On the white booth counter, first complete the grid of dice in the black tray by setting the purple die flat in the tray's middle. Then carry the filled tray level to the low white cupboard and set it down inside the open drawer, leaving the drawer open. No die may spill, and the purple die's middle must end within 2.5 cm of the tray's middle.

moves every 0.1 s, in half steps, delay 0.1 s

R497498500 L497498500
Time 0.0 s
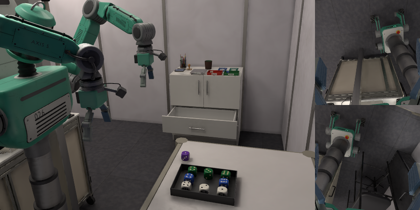C521 R449587428500600500477500403116e375504397 L482580531500600500477500403116e423503588

B502497504
B508488516
R499498499 L499496499 B517476531
B525465544
B530458554
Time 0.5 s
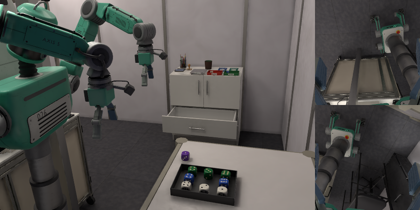C521 R457586429500600499484499401116e383504392 L483580534500600499484499401116e421503585

B534453561
B535453563
B534456560
B530462553
B524470543
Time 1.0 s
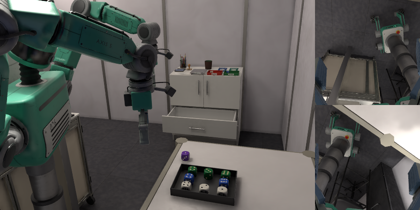C521 R487588420499600501506501400116e421504372 L488580529500600501506501400116e415503569

B516479529
B507490514
hold
hold
hold
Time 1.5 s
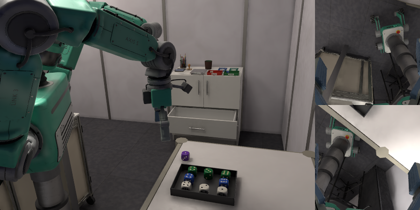C521 R496587424500600500514500401116e438503370 L489580532500600500514500401116e413503565

hold
hold
hold
hold
hold
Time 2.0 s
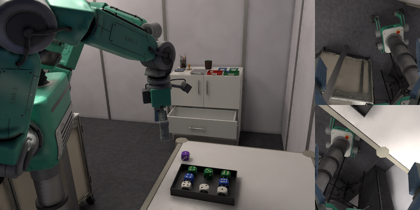C521 R496587423500600500514500401116e438504368 L490580532500600500514500401116e413503564

hold
R503510519501490499460 L492510485499490496460
R510522534502480496460 L486520470499478493460
R516534548503474494460 L482526457499472490460
R518540556505470493500 L480530451499470487500
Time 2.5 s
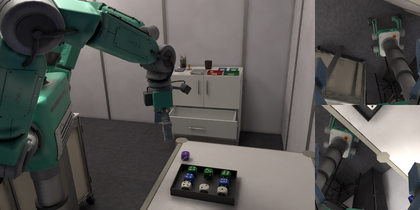C521 R498591428501600501523501403116e441505370 L488584527503600500524499403116e412502561

R520542558507466493460 L477534448496468487460
R521542559507466493470 L477532448496466487460
R520542560506466492500 L479532447496466487460
R520542560506466492500e551534529 L479532447496468487460
R518542559506466492500 L477532448496468487463
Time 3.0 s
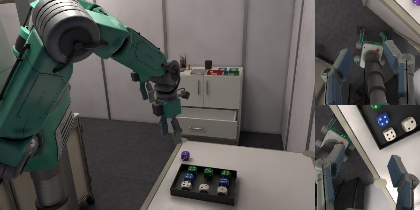C521 R504603445506600507553503415062e453510379 L483594513515599501553493416035e408497545

R520542558506466492500 L480532448498468489500
R520542560508466490500 L482526457498472489500
R520542560507466493500 L485520468498478491500
R520542560506466492500 L491508484499488496500
R521544562506466492500 L496500496
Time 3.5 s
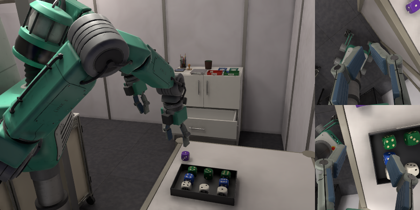C521 R510616461508599515578503437062e465520388 L478601501524597505572486432011e403495524

R520542563506466492500
R520540560506466492500 L497498503
R515532549505472493500e533552521
R510522534504482496500e525540515
R505510517503490497500e512522508
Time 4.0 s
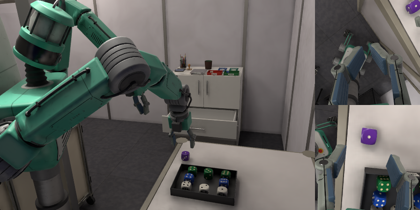C521 R515627476508597522593500462062e475533397 L478602501524597505572485432011e403495523

hold
hold
hold
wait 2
R496496498 L497496500
R496494498 L496494498
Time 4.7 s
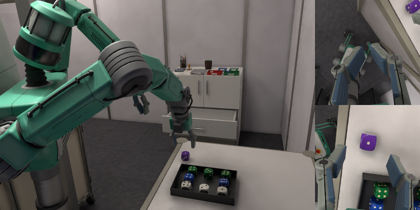C521 R516628478509597523594500465062e476536398 L478602501524597505572485432011e403495523

hold
hold
hold
R500516503
R503534506500498500500
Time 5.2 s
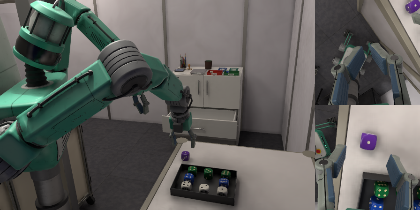C521 R516628478509597523594500465062e476535398 L478601501524597505572485432011e403495523

R504546510501496499500 L497498500
R504546513501494499500
R501540510
R501528507
R498512504
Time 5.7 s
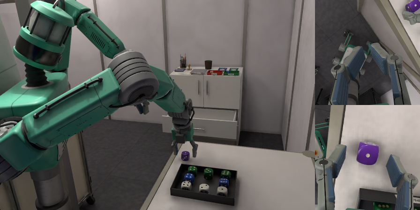C521 R517641480508597524595500468062e480542403 L478601501524597505572485432011e403495523

hold
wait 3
R499498499500500500460
R497498500500500500460
R497496500500500500460
hold
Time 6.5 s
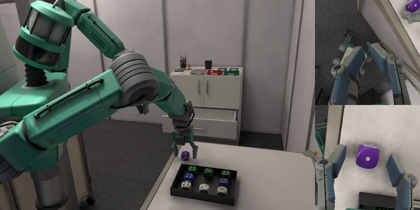C521 R517642481508597524595500468062e480543404 L478601501524597505572485432011e403495523

hold
R497498500500500500460
R497498500500500500470
hold
Le516500521
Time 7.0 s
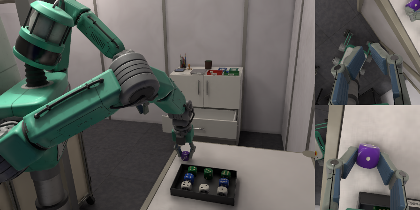C521 R517642481508597524595500468030e480543404 L478601501524597505572485432011e403495523

Le526502544
Le533506554
Le534508558
Le537512561
Le538516563
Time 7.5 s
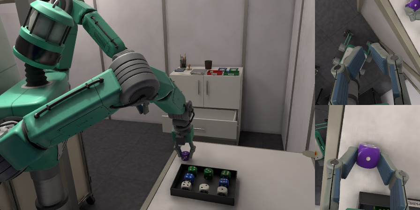C521 R517642481508597524595500468030e480543404 L478601501524597505572485432011e408496533

Le539520561
Le542524562
Le545530564
Le548536565
Le548542562
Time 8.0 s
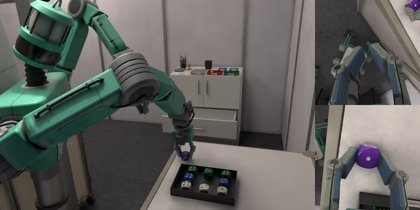C521 R517642481508597524595500468030e480543404 L478601501524597505572485432011e417501551

Le549548560
Le551554559
Le551558553
Le550562549
Le549566545
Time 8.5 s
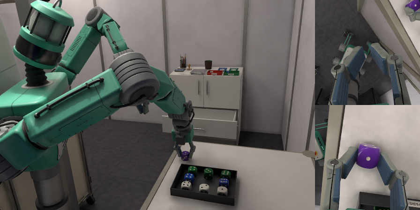C521 R517642481508597524595500468030e480543404 L478601501524597505572485432011e429514567

L497498497e549570539
Le548574535
Le545576529
R497486497 L498502486500498500500e539554508
R497468497 L496506466500496497500e532520476
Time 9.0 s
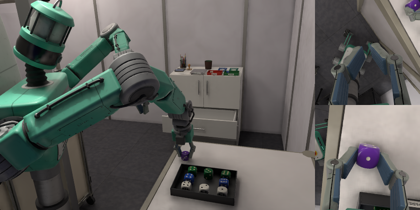C521 R517641481508597523595500468030e480543404 L478601501524597504572485432011e442533578

R499446490e495486480 L493510439500490494500e532496444
R503430476e493480469 L490516412500486494500e537490415
R509440451e492482453 L491520398500484494500e538490398
R519466423e499492439 L494520395499484493500e533494394
R524488408e501502429 L492520396497484494500e526500395
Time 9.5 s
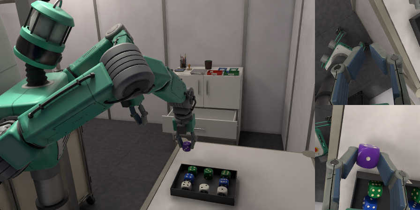C521 R519628474508597524595500468030e478537396 L477606481528596508579482441011e451533560

R526494406500502500500e501508429 L491520398497484494500e521504395
R523496406e499510431 L492520399497484494500e515508392
R523496406e496512430 L491520400497484494500e510512391
R523498412e495516435 L491520403499484493500e504518394
R522502418 L492520408498486491500e498520399
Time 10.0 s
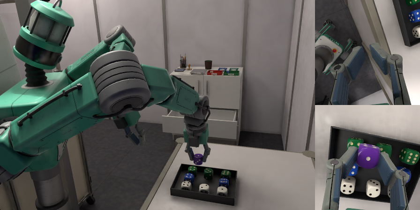C521 R526627448508597524595500467030e476537375 L475612452531594512586477455011e456533529

R516510437 L494516425497488494500e494520419
R507520469 L494510449497492497500e496516445
R500518494 L495502477497496497500e497510470
R497506506 L497498497
hold
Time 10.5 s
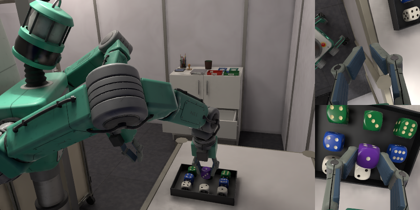C521 R530632436508597524595500467030e476541366 L475616436534593514589473462011e454537510

hold
L497496503
hold
R499500501
R499514501
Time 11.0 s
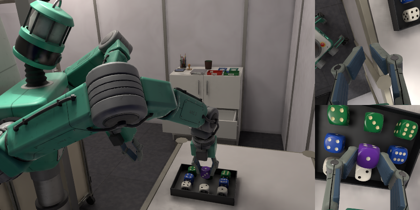C521 R530632436508597523595500467030e475541366 L475616437534593513589473462011e454537510

R501528501
R501534501500498500500
R500530503
R499522501
R496516501
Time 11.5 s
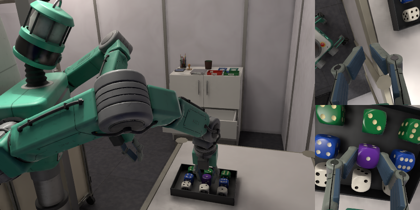C521 R531640436508597524595500468030e478544367 L475616437534593513589473462011e454537510

R497508503
hold
hold
R497504503499500501514
R497504503499500501508
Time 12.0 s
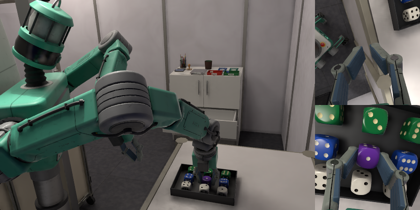C521 R531641436508597524595500468030e478545368 L474616437534593513589473462011e454537510

R497504503500500500500
hold
hold
hold
R496494501
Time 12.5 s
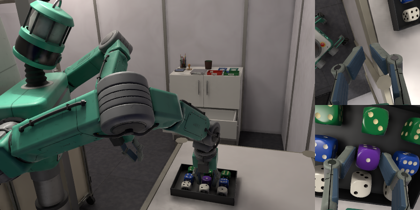C521 R531642436508597524595500468038e479546368 L475616437534593513589473462011e454537510

R496484501 L504500504
R497470503 L519508507
R504454502500500503500 L540520512
R511444498500498506500 L558530520500498500500e522534510
R534456490504496513500 L571534522e526542511
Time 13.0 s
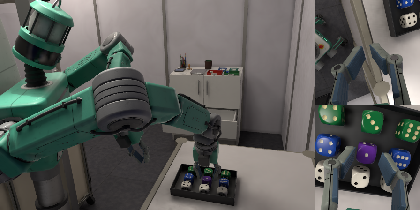C521 R531635436506597524595501468038e477543367 L481620438534593514589473462011e455539510

R562484482508494520500 L574536522e524542508
R575502475509494524500 L575536521e519540507
R576508474507494526500 L573534521e518542505
R558504480508494520500 L554526518e515536502
R534502490505496512500 L533516513
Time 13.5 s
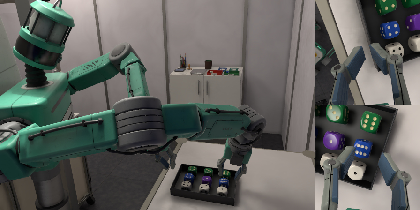C521 R549632430485594530594523474038e484558372 L502630444533593514589474463011e461549513

R516498494503498506500 L515504508
L501498504
hold
hold
hold
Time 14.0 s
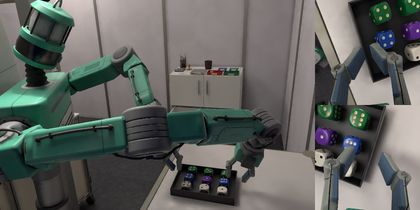C521 R553633429481593531593527476038e487565377 L506632445534593514589473463011e462552514

hold
R497496503
R496496504 L496496504
R494496505
hold
hold
R496496501500500500473
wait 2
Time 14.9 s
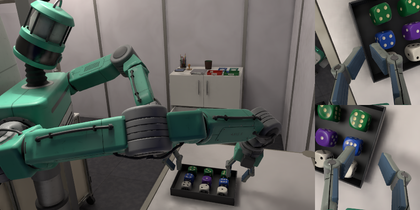C521 R553633429481593531593527476038e487564377 L506632445534593514589473463011e462551514

hold
hold
hold
hold
R496506498 L496508501
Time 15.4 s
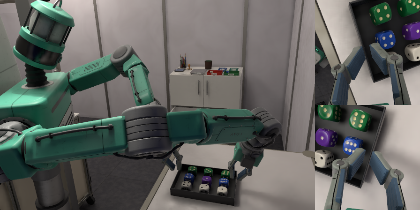C521 R553633429481593531593527476011e487564377 L506632445534593514589473463011e462551514

R496522498499502499500 L497524500
R496530498 L497532500
R497528500 L497530500
R497522500 L496528501e507528493
R496520501 L496524504
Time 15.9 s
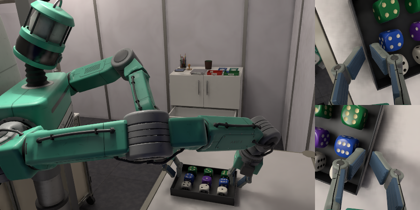C521 R553640428481593531593527475011e487567377 L506639444534593514589473463011e463554512

R496514501 L497514503
L497504503
hold
hold
R497496503500500500489 L497496503500500500489
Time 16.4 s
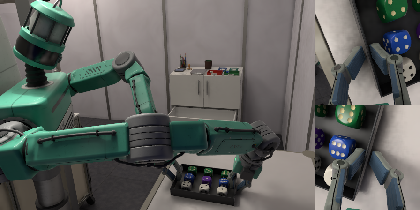C521 R553642428481593531593527475011e488569377 L505643445534593514589473463011e464557512

R497496503
hold
hold
hold
hold
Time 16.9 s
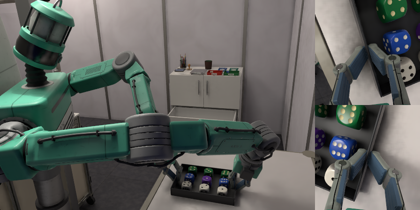C521 R553642429481593531593527476004e488569378 L506642445534593514589473463004e464557512

L496496501
R497486500 L496486501
R497470500 L496470501
R496448504 L494450505
R494432508 L492436510e495476513
R491436511499506499500 L492438521500504500500e497476527
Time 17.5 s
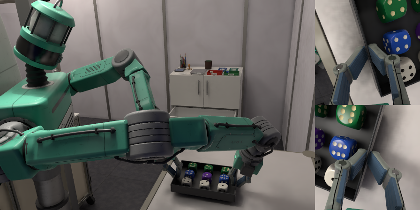C521 R553637429481593531593527476004e487566377 L506637445534593514589473463004e463554513

R487452512500512500500 L493456534500512500500e501478540
R484468509500520500500e494486481 L496472544500520500500e503482551
R481478509500526500500 L498480551500524500500e503488560
R475484512500528500500 L497486557500526500500e504494567
R474486516501528499500 L499490558500526500500
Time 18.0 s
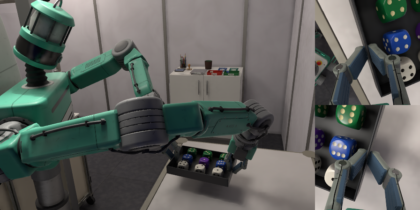C521 R550627431486593533589527462004e484558372 L505627454535593509583473450004e462546526

R474488519501528499500 L501492561500526500500
R472490520500528500500 L501492561500526500500
R471490521500526500500 L501492558500526500500e497506571
R469490520501526499500 L501492558500526500500
R468490521501528499500 L503492557500526500500
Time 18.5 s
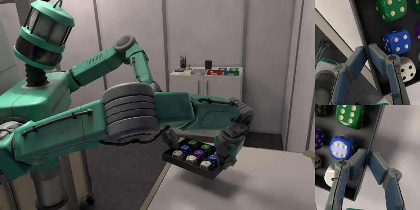C521 R543626436495593535576527440004e480549368 L506626470536593499567474430004e461545546

R468490521500528500500 L504492555500526500500
R468490524500528500500 L504492555500526500500
R466490525500528500500 L507492556500526500500e488522565
R466490528500526500500 L509494554500526500500e487524563
R466490528500526500500 L507494553500526500500
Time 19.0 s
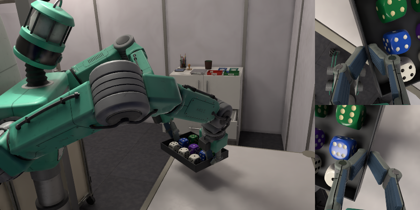C521 R535625442505593536557527422004e476539368 L508624484535593490545474415004e457547564

R465490529500526500500 L507492550500526500500
R465490529500528500500 L509492549500526500500
R463490531499528499500 L509492549500526500500
R462490532499526499500 L510492547499526499500
R466492528500524500500 L508494541499524499500e488528538
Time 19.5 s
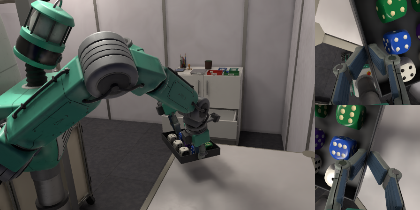C521 R526624450514593533534527410004e470527378 L512624498531593481521474406004e452550579

R472494523500518500500 L507494531500518500500e493524525
R482494513500512500500 L505494520500510500500e496516514
R491496502 L501496507500504500500
hold
hold
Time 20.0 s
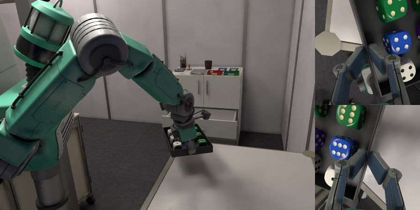C521 R520623456519593530520527406004e465520388 L514623506527593476507473404004e450555585

hold
B501501499
B502505498
B504511496
B507518493
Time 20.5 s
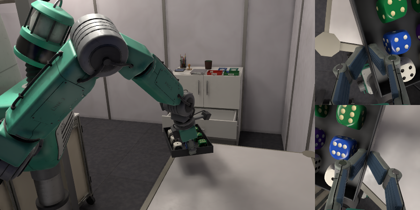C521 R521623455519593531520527406004e465520388 L514623505527593476506473404004e450555586

B509524491
B511529489
B513534487
B515539485
B517543483
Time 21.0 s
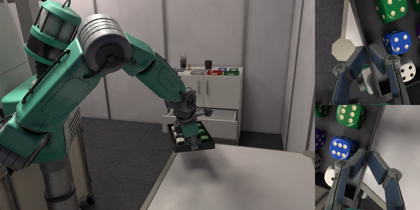C521 R524623465521593530516527405004e466520401 L519623515526593475503473404004e458555598

B519547481
B521551480
B522555479
B523558477
B524561476
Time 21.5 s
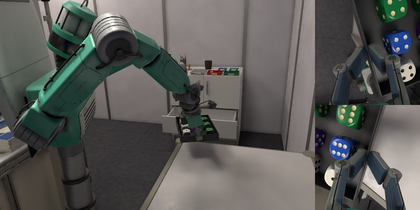C521 R531623482523593528509527404004e469520422 L530623533524593473496473404004e475555620

B525563476
B526564475
B527566474
B527567474
B527567474
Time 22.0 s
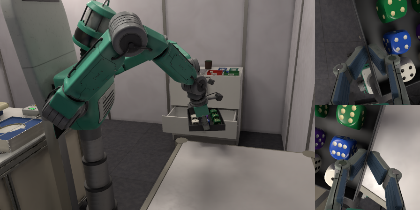C521 R543623505525593526500527404004e475520451 L547623555522593471487473405004e500555647

B527566474
B526566474
B526565475
B525563476
B524560476
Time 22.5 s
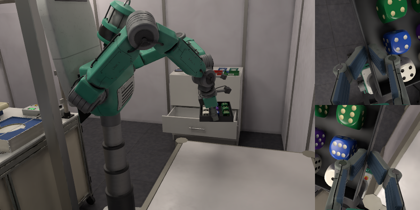C521 R557623527528593523490527404004e484520480 L566623577519593469477473406004e529555673

B523558477
B522555479
B520551480
B519547482
B517543483
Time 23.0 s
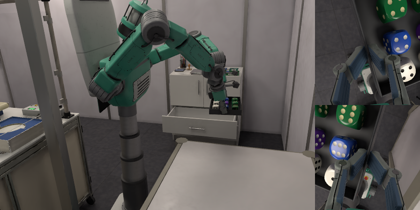C521 R571623545530593521482527405004e493520504 L584623594516593467469473409004e555555692

B515538485
B513533487
B511528489
B509523491
B507518493
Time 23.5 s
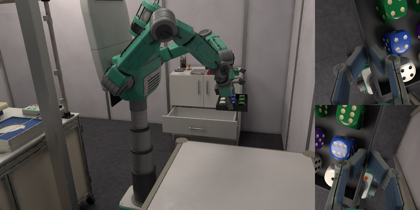C521 R581623556531593519477527406004e501520518 L596623604514593466464473411004e573555703

B504512496
B502506498
B502502501
B504503505
B508506510
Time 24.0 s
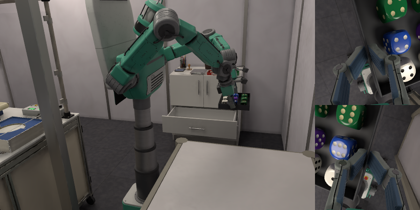C521 R584623559531593519476527407004e503520522 L600623606514593466463473411004e578555706

B512510515
B516513521
B520517526
B524520531
B527522535
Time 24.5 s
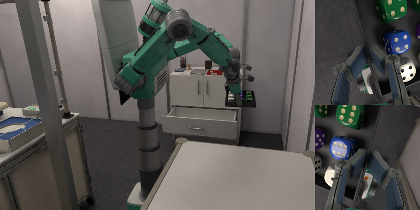C521 R596623569530593521482527405004e520520529 L609623617516593467469473409004e581555717

B531524539
B534527544
B537530548
B540533552
B543536556
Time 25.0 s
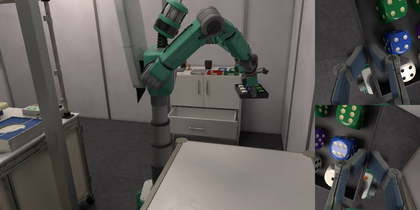C521 R625623600526593525497527404004e555520548 L630623650521593470484473405004e586555744

B545539559
B547541561
B549542564
B551544567
B552545569
